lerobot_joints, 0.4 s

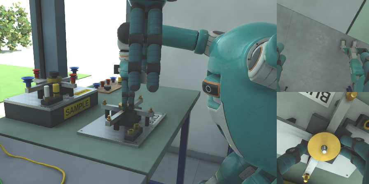R joints 121 34 -77 96 98 -87 -11, 450 52 899, 0 2 -100, -15 99 2, 58, tips 0 -37 145, 12 38 147, -12 39 147. L joints 45 129 -9 95 127 -97 101, 392 465 1088, 0 0 -100, 0 -100 0, 126, tips 0 75 145, 12 -74 147, -12 -74 147. Torso joints 386. Base. Camera 390 826 1150, 3 -96 -26, -100 -4 3
{"right_j1.pos": 120.8, "right_j2.pos": 34.5, "right_j3.pos": -76.7, "right_j4.pos": 95.5, "right_j5.pos": 97.7, "right_j6.pos": -87.4, "right_j7.pos": -11.3, "right_grip.pos": 46, "right_thumb_x.pos": 0.0, "right_thumb_y.pos": -37.3, "right_thumb_z.pos": 145.1, "right_index_x.pos": 11.5, "right_index_y.pos": 37.6, "right_index_z.pos": 146.7, "right_middle_x.pos": -11.5, "right_middle_y.pos": 38.8, "right_middle_z.pos": 146.6, "left_j1.pos": 44.9, "left_j2.pos": 129.0, "left_j3.pos": -8.5, "left_j4.pos": 94.7, "left_j5.pos": 127.3, "left_j6.pos": -97.5, "left_j7.pos": 101.1, "left_grip.pos": 100, "left_thumb_x.pos": 0.0, "left_thumb_y.pos": 75.1, "left_thumb_z.pos": 145.4, "left_index_x.pos": 11.5, "left_index_y.pos": -74.1, "left_index_z.pos": 146.5, "left_middle_x.pos": -11.5, "left_middle_y.pos": -74.1, "left_middle_z.pos": 146.5, "t1.pos": 386.4, "forward.pos": 0.0, "left.pos": 0.0, "turn_left.pos": 0.0}

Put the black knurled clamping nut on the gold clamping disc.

{"right_j1.pos": 122.0, "right_j2.pos": 41.1, "right_j3.pos": -73.1, "right_j4.pos": 97.5, "right_j5.pos": 101.1, "right_j6.pos": -91.7, "right_j7.pos": -18.4, "right_grip.pos": 40, "right_thumb_x.pos": 0.0, "right_thumb_y.pos": -33.3, "right_thumb_z.pos": 145.1, "right_index_x.pos": 11.5, "right_index_y.pos": 32.6, "right_index_z.pos": 146.7, "right_middle_x.pos": -11.5, "right_middle_y.pos": 33.8, "right_middle_z.pos": 146.6, "left_j1.pos": 44.7, "left_j2.pos": 129.0, "left_j3.pos": -8.4, "left_j4.pos": 94.7, "left_j5.pos": 127.3, "left_j6.pos": -97.5, "left_j7.pos": 101.1, "left_grip.pos": 100, "left_thumb_x.pos": 0.0, "left_thumb_y.pos": 75.1, "left_thumb_z.pos": 145.4, "left_index_x.pos": 11.5, "left_index_y.pos": -74.1, "left_index_z.pos": 146.5, "left_middle_x.pos": -11.5, "left_middle_y.pos": -74.1, "left_middle_z.pos": 146.5, "t1.pos": 386.4, "forward.pos": 0.0, "left.pos": 0.0, "turn_left.pos": 0.0}
